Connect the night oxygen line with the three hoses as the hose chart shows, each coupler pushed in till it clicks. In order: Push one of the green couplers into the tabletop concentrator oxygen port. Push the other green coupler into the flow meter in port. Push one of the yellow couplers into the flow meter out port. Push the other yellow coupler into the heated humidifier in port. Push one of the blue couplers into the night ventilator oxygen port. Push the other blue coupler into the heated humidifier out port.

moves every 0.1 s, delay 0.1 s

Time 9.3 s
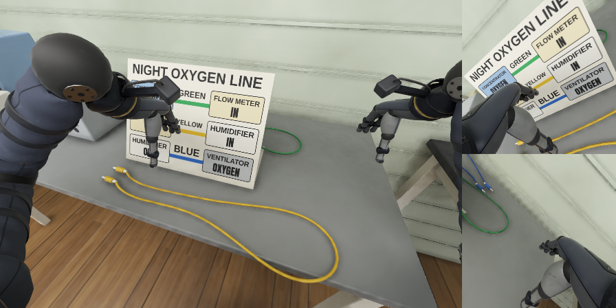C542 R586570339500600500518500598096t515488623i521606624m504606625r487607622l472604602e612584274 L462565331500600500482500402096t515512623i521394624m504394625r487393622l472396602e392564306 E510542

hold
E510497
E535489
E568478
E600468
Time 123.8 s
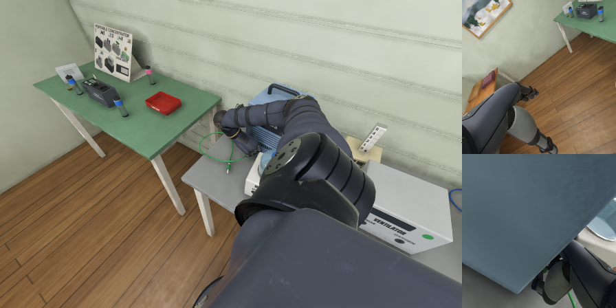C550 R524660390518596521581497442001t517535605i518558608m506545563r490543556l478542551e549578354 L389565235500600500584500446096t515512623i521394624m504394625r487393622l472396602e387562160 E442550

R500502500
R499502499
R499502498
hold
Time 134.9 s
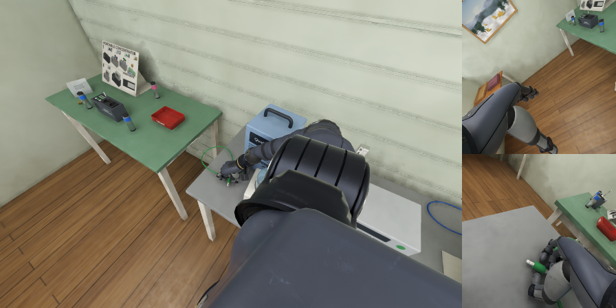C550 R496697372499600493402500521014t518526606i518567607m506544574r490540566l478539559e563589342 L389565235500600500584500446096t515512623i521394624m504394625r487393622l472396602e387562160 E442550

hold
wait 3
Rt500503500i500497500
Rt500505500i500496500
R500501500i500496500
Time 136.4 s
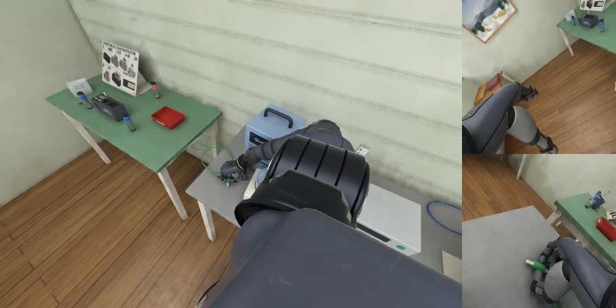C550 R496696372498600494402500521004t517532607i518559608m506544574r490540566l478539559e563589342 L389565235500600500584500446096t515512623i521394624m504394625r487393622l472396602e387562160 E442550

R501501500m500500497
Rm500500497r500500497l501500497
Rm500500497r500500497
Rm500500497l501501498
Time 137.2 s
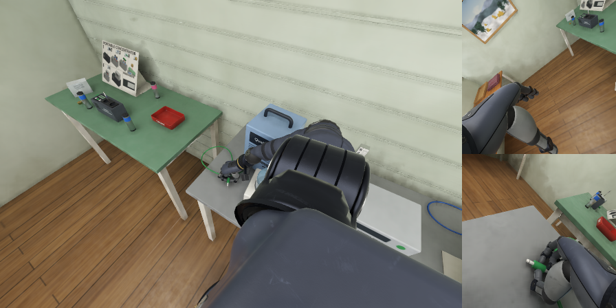C550 R496696372499600493402500521003t517534606i518558607m507544566r490541559l479539554e563589341 L389565235500600500584500446096t515512623i521394624m504394625r487393622l472396602e387562160 E442550

R500501499
R499501496498500501500m500501498r500501498l500501499
R499501493496500501500
R498501491495500501500
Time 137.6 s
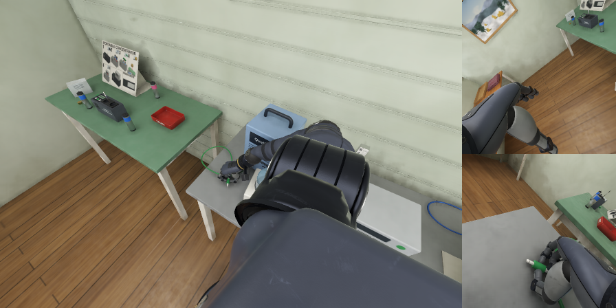C550 R496696371498600491402500521003t517534606i518558607m507544564r490541557l479540552e563590341 L389565235500600500584500446096t515512623i521394624m504394625r487393622l472396602e387562160 E442550

R498501491495500501500r500501499l500501499
R498501490495501501500
R497501490495501501500
R497501490495501501500
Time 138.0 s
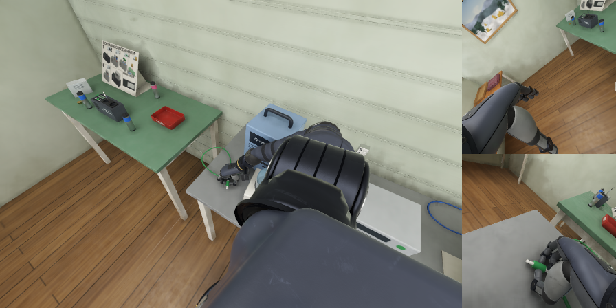C550 R495697367496599484402500522003t517534606i518558607m507545563r490542556l478541551e563590341 L389565235500600500584500446096t515512623i521394624m504394625r487393622l472396602e387562160 E442550

R498501491495501501500
R498501491494500501500
R498501491494500501500
R497501491495501501500
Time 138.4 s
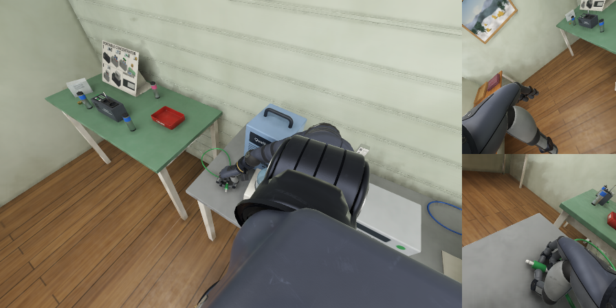C550 R494696363495597477403500523003t517534606i518558607m507545563r490542556l478541551e563591340 L389565235500600500584500446096t515512623i521394624m504394625r487393622l472396602e387562160 E442550

R498501490495501501500
R498501493
hold
hold
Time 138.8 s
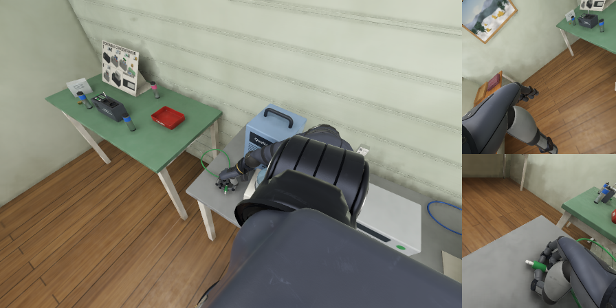C550 R494696360493596472403500524003t517534606i518558607m507545563r490542556l478541551e563592340 L389565235500600500584500446096t515512623i521394624m504394625r487393622l472396602e387562160 E442550

hold
R500500500t501506497i501493497
R500499499t501509496i502491496
R499497499t501510495i502490495
R499494500
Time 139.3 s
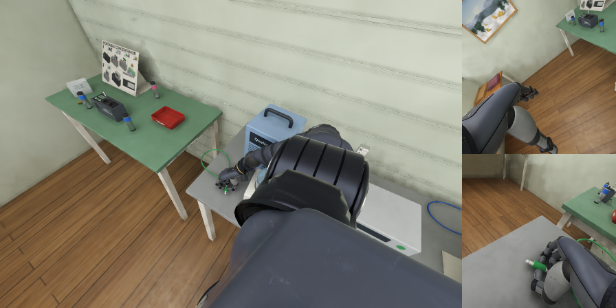C550 R494696359493596472403500523003t517534606i519558608m507545563r490542556l478541551e563592340 L389565235500600500584500446096t515512623i521394624m504394625r487393622l472396602e387562160 E442550

R495489502499503501500
R490484504499505501500
R486479505498508500500
R484475507497510500500
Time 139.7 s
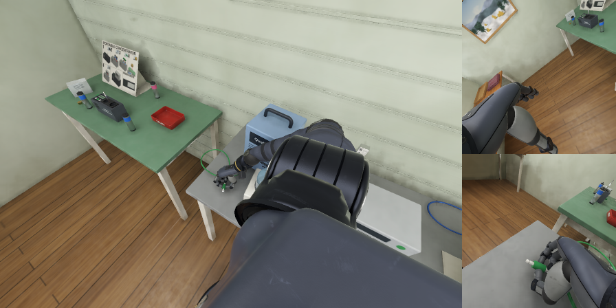C550 R491691360491595471404500529002t517534606i519558608m507545563r490542556l478541551e564588341 L389565235500600500584500446096t515512623i521394624m504394625r487393622l472396602e387562160 E442550

R485474508495511500500
R488475509493512501500
R491477510491514500500
R493478509489514499500
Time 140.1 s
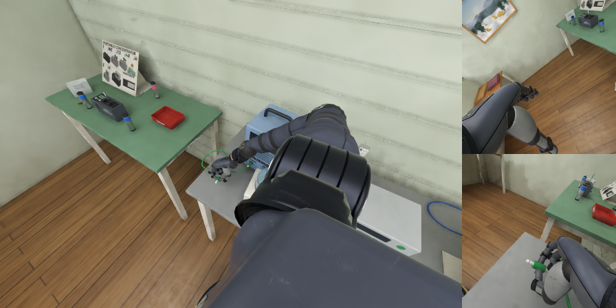C550 R485680364485592465411503545002t517534606i519558608m507545563r490542556l478541551e564580346 L389565235500600500584500446096t515512623i521394624m504394625r487393622l472396602e387562160 E442550

R495480508489513499500
R497483506489513498500
R498485505489513497500
R499486505490513496500
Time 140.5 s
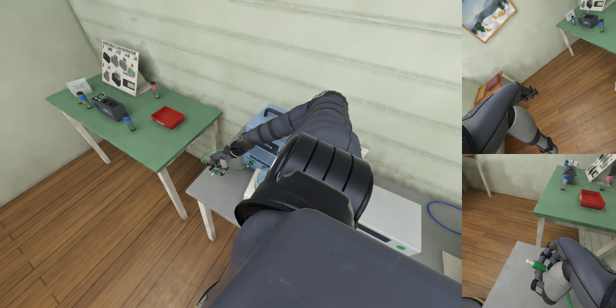C550 R482671366479586453422514561002t517534606i519558608m507545563r490542556l478541551e563572350 L389565235500600500584500446096t515512623i521394624m504394625r487393622l472396602e387562160 E442550

R500487505490513495500
R501488505490513495500
R501490504490514495500
R502491503491514496500
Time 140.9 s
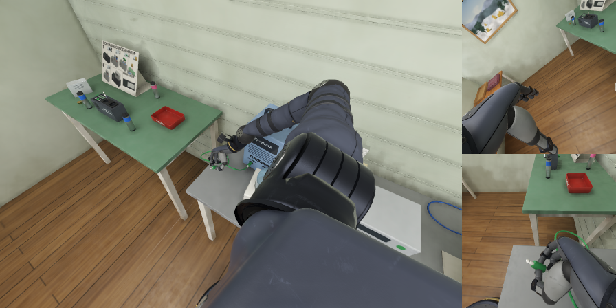C550 R482666368474580445437529572002t517534606i519558608m507545563r490542556l478541551e562566352 L389565235500600500584500446096t515512623i521394624m504394625r487393622l472396602e387562160 E442550

R501490503491514496500
R502490504491515495500
R502490504492515496500
R502491504492515496500
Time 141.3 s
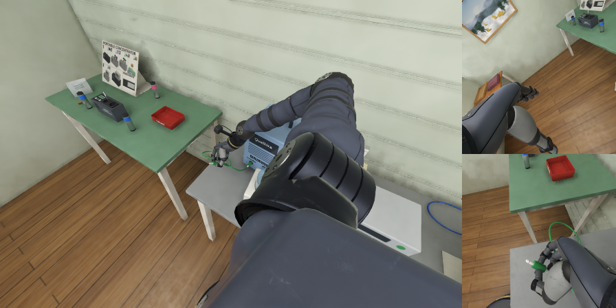C550 R483661370467574442456543579002t517534606i519558608m507545563r490542556l478541551e562562353 L389565235500600500584500446096t515512623i521394624m504394625r487393622l472396602e387562160 E442550

R503491505492515496500
R502491505493516496500
R503490505493516497500
R503490505494516498500
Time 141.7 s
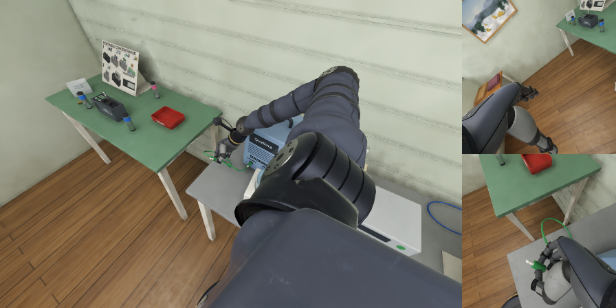C550 R483658371459570442475552581002t517534606i519558608m507545563r490542556l478541551e563558352 L389565235500600500584500446096t515512623i521394624m504394625r487393622l472396602e387562160 E442550

R504490504494516498500
R505489504494516498500
R505488503494517498500
R505487503495517498500
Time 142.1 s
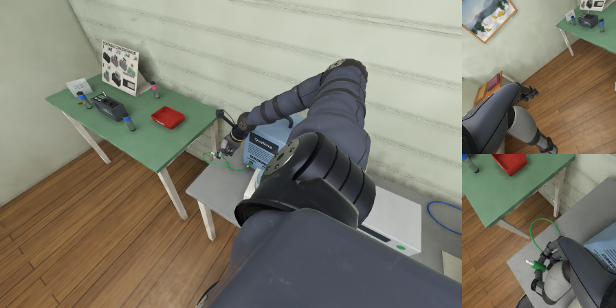C550 R485652374446566448499561579002t517534606i519558608m507545563r490542556l478541551e565554352 L389565235500600500584500446096t515512623i521394624m504394625r487393622l472396602e387562160 E442550

R506487503496517498500
R507486503496517499500
R507486503496517499500
R507486502496517499500
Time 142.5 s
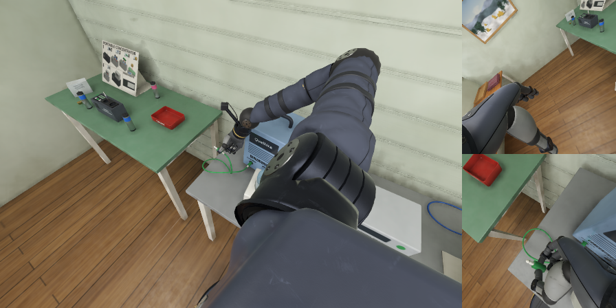C550 R487647376436565458518565573002t517534606i519558608m507545563r490542556l478541551e568548350 L389565235500600500584500446096t515512623i521394624m504394625r487393622l472396602e387562160 E442550

R508487501497517500500e508489494
R507487500497517500500
R506486498497517500500
R506487497497517500500
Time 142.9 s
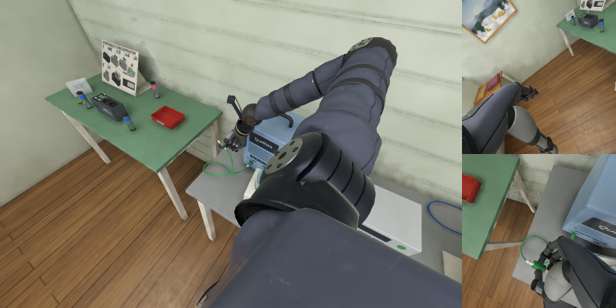C550 R490640377427563475539569561002t517534606i519558608m507545563r490542556l478541551e571542348 L389564235500600500584500446096t515512623i521394624m504394625r487393622l472396602e386562160 E442550

R507487497498517500500
R508487498499517500500
R510486500500518500500
R511486501501517500500
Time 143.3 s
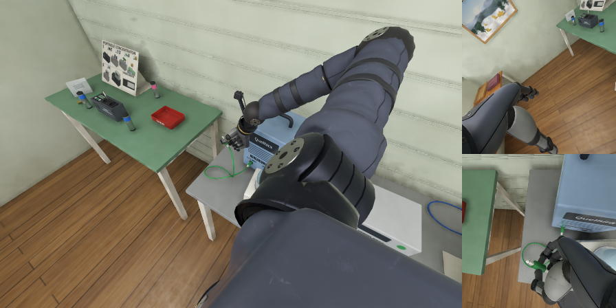C550 R493635377423563491551570550002t517534606i519558608m507545563r490542556l478541551e574537345 L389564235500600500584500446096t515512623i521394624m504394625r487393622l472396602e387562160 E442550

R509489500501513501500e509496492
R508493500501510501500
R508493501502508500500e513508491
R508494501502507500500e518518487
